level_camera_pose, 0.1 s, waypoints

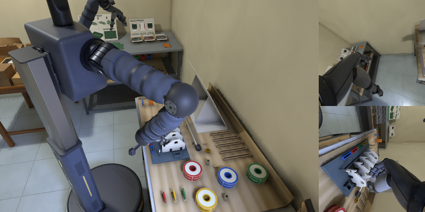R 21 747 690, 66 72 21, -34 4 94, 17, tips 15 31 124, 21 63 125, 4 63 125, -12 63 122, -27 65 110. L -267 410 1356, 0 100 0, -67 0 -75, 96, tips 15 12 123, 21 -106 124, 4 -106 125, -13 -107 122, -28 -104 102. Base. Camera 891, 0 62 79, 100 1 0
R505687423566572521466504594017t500500500i500500500m500500500r500500500l500500500 L433602589500600500433500425096t500500500i500500500m500500500r500500500l500500500 B500500500

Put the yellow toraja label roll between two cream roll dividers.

R506687421566572520467504594028t500491500i500509500m500509500r500509500l500509500 B501500500
